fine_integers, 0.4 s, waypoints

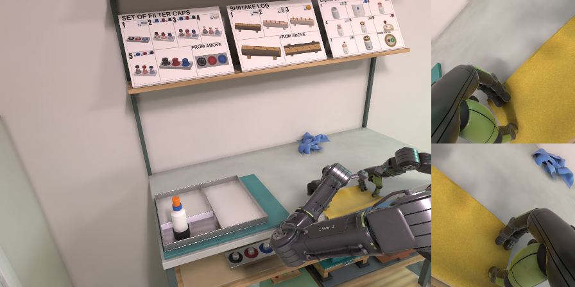R 474 -109 18, 3 0 -100, 100 9 3, 31, tips 15 24 124, 23 69 125, 6 70 125, -10 40 66, -21 39 60. L 479 106 18, 2 0 -100, -99 16 -3, 31, tips 15 -24 124, 23 -70 125, 6 -70 125, -10 -40 66, -22 -39 60. Base. Camera -258 694 699, 88 -23 -41, -28 -95 -9
47354,-10917,1796,21107,22994,324,3072,1492,2390,12437,2345,6949,12541,630,6975,12519,-990,4047,6560,-2122,3902,5967,47876,10552,1845,-20273,23784,-304,3086,1506,-2383,12417,2329,-6984,12500,628,-6954,12546,-956,-4040,6579,-2152,-3943,5966,0,0,0

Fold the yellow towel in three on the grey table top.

47615,-10938,1600,21112,22986,319,3073,1453,2335,12408,2344,6970,12545,629,7007,12531,-993,4056,6520,-2104,3904,5979,48442,10560,1718,-20272,23784,-307,3092,1438,-2402,12416,2326,-6991,12498,626,-7029,12477,-959,-3978,6555,-2131,-3943,5884,-5,0,1
